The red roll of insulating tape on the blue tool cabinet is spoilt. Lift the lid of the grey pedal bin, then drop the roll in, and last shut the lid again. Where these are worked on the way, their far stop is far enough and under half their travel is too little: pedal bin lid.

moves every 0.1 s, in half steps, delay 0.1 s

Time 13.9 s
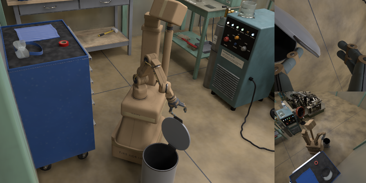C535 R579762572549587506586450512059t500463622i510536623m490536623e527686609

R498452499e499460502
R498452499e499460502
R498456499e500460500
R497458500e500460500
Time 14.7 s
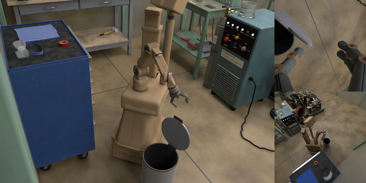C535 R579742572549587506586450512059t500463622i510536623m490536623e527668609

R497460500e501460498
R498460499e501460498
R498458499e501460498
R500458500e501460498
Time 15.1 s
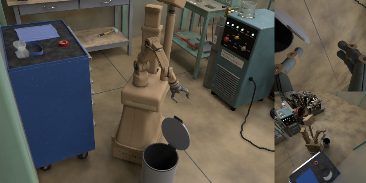C535 R579733572549587506586450512059t500463622i510536623m490536623e527659609

R500460500e501460498
R497458500e500460500
R497460500e500460500
R498462499e501462498
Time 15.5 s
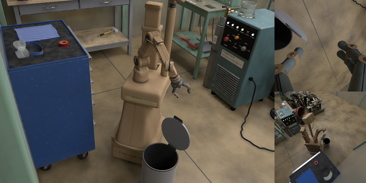C535 R579724572549587506586450512059t500463622i510536623m490536623e527650610

R498462499e501462498
R497460500e501462498
R497460500e501460498
R498458499e501460498
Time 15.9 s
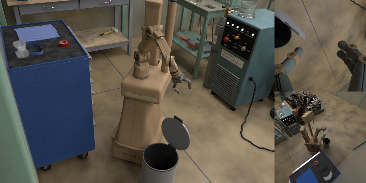C535 R579715572549587506586450512059t500463622i510536623m490536623e527641610

R498458499e501460498
R497458500e500460500
R497460500e500460500
R498462499e501462498
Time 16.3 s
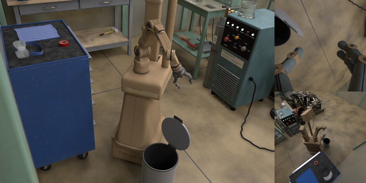C535 R579706572549587506586450512059t500463622i510536623m490536623e527632610

R498460499e501462498
R497460500e501462498
R497460500e501462498
R498460499e501462498
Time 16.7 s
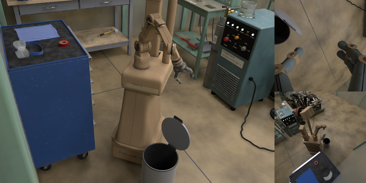C535 R579697572549587506586450512059t500463622i510536623m490536623e527623610

R498460499e501462498
R497462500e501462498
R497462500e501462498
R497460500e501462498
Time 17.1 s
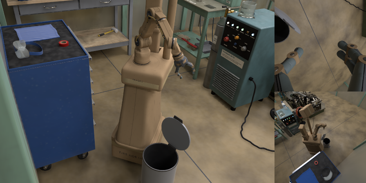C535 R579688572549587506586450512059t500463622i510536623m490536623e527614610

R497460497e501462498
R497460497e501462498
R497462500e501462498
R497462500e501462498
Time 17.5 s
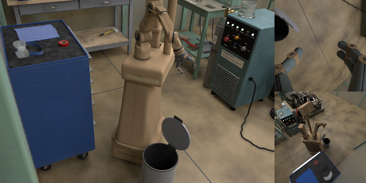C535 R579680572549587506586450512059t500463622i510536623m490536623e527606609

R497462500e501462498
R498466499e503462497
R498472499e504464493
R497478500e504472495
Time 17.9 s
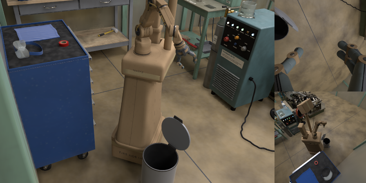C535 R579671572549587506586450512059t500463622i510536623m490536623e527597609

R497484500e501484498
R498490499e500494500
hold
hold
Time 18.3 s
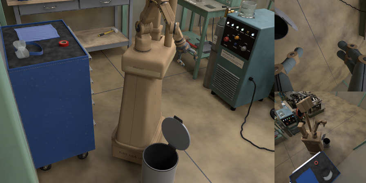C535 R579668572549587506586450512059t500463622i510536623m490536623e528593609

R494492498503506497500t500498500i500502500m500501500
R491484495504512495500t500493500i500507500m500507500
R487478497505518494500t500488500i500512500m500513500
R482474500506524492500t500487500i500514500m500515500
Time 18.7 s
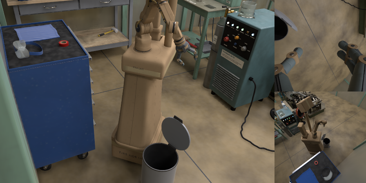C535 R578666571551586505586449507063t500461622i510538623m490538623e527592610

R471474504508530494500t500489500
R462476508512532495500t500494500
R457480511514534496500
R454484511514534496500
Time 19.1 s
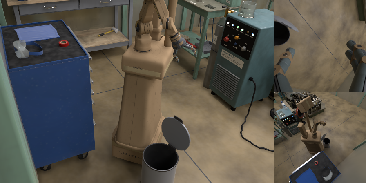C535 R573661572556583499582445486091t500447622i510552623m490552623e521589616

R453488510513534497500
R451488509511536496500
R450490508510536498500
R449492505510536498500
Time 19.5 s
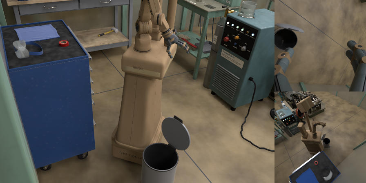C535 R563658575558581491572444459092t500446622i510552623m490553623e516586625

R449492502510536498500
R448494501508536496500
R447494498507536498500
R449494496507536498500
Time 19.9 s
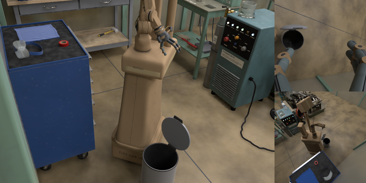C535 R552656575556580480556446437092t500446622i510552623m490553623e514586634

R448496493504536498500
R447496492504536498500
R445496494504536498500
R445498494504538498500
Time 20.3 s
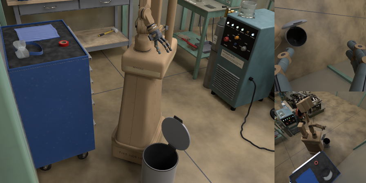C535 R541655574551580468535447423092t500446622i510552623m490553623e515587640

R444500495504538498500
R443498494503538497500
R441498495503538497500
R441498495504536498500
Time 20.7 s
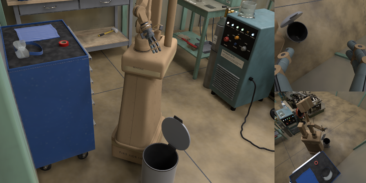C535 R529654573542580457509449415092t500446622i510552623m490553623e518587644

R440500497505536497500
R439500499505538497500
R439502501504538498500
R439502504503538497500
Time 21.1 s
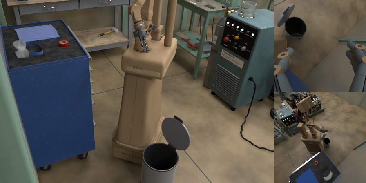C535 R516654572532580449483452414092t500446622i510552623m490553623e521588645

R440500507504538495500
R438500509505536497500
R437502510505536497500
R437504513504538495500
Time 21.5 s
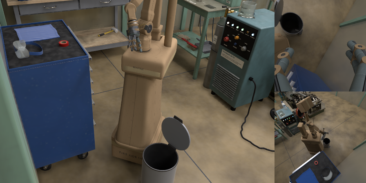C535 R503654574519580444458455421092t500446622i510552623m490553623e524588643

R440504515504538495500
R441502518505536494500
R439502520505536494500
R440504523504538493500
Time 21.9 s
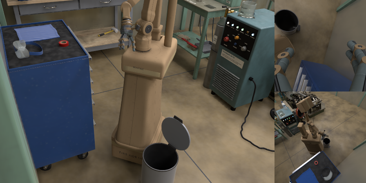C535 R490654578507581442436459435092t500446622i510552623m490553623e525587640

R441504524504538493500
R440504525505536491500
R439504527505536491500
R440506531505536491500
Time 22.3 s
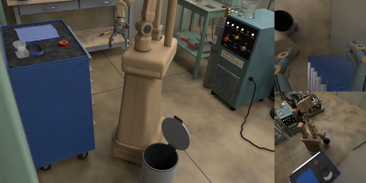C535 R478655583497583444417466455092t500446622i510552623m490553623e523587637

R442506532504536493500
R442506532504538493500
R443506534503538490500
R442506535503536490500
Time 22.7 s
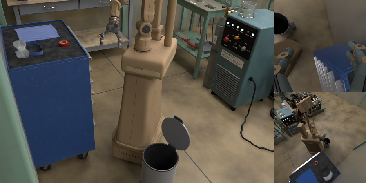C535 R465656590488584448406473479092t500446622i510552623m490553623e518586633

R442508538503536490500
R441508540502536491500
R440508541502536491500
R440508541502536491500
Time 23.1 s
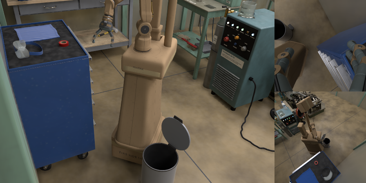C535 R453657599481586453402482506092t500446622i510552623m490553623e511586632

R440506541504538493500
R439506543504538493500
R437506544501536493500
R435506544502536494500
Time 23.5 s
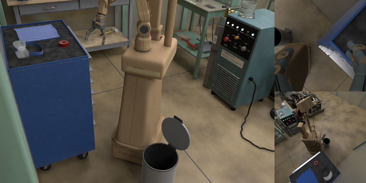C535 R440659608475588460406489533092t500446622i510552623m490553623e502587632

R435508544502538494500
R437506544501538496500
R437506544501538498500
R439506545501538498500
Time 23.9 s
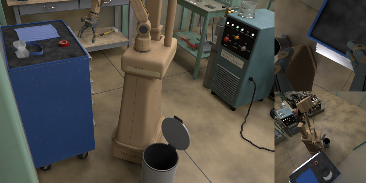C535 R426660619470590467418494557092t500446622i510552623m490553623e493590634

R440504544501538498500
R441504542500538500500
R444504539502538501500
R447502536502538501500
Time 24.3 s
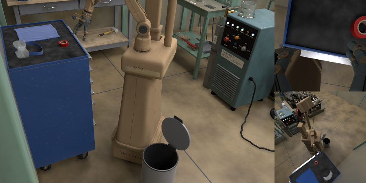C535 R413661629464590477438496578092t500446622i510552623m490553623e484595636

R449502533500538503500
R450502532499538504500
R456502528499538504500
R461500525499538504500
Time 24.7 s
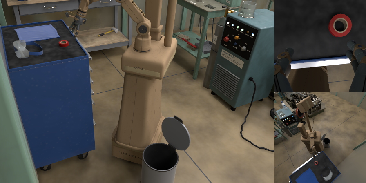C535 R402661637458590487463496593092t500446622i510552623m490553623e478599637

R465500520499538504500
R470500517499538504500
R477500512499536504500
R485500506497536503500
